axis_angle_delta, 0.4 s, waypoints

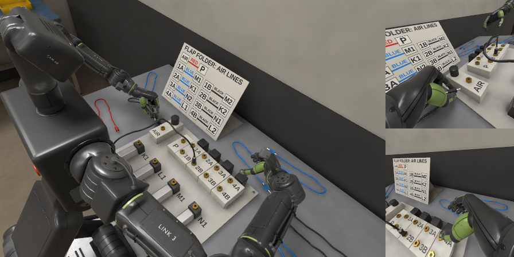R 468 -332 158, -11 67 -73, 99 17 1, 60, tips 15 10 125, 21 84 125, 4 85 125, -12 85 122, -28 87 110. L 404 152 68, -4 -52 -85, -85 47 -24, 2, tips 16 -34 124, 16 -57 125, 7 -45 63, -10 -43 56, -22 -42 51. Base. Camera -28 -564 826, 48 51 -71, 76 -64 6

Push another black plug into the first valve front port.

right position: 0.0 0.0 0.0; gripper: 6.0; thumb: 0.0 0.0 0.0; index: 0.0 0.0 0.0; middle: 0.0 0.1 0.0; ring: 0.0 0.0 0.0
left position: 0.9 -2.1 1.0; rotation: 0.19 -0.50 -0.84 16.1; gripper: 0.0; thumb: 0.1 -1.6 -0.6; index: 0.2 1.5 -0.6; ring: 0.0 0.0 0.0; little: 0.0 0.0 0.0
base: 0.0 0.0 0.0
